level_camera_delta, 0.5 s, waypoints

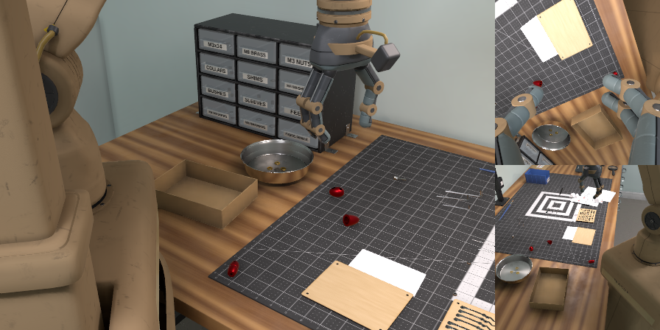R 110 263 598, 4 100 -2, -89 2 -46, 54, tips 0 -39 122, 10 29 123, -10 29 123. Camera 536, -1 47 88, 100 1 0

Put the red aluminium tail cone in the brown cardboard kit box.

R517530545499465497477t500513499i500493499m500493499
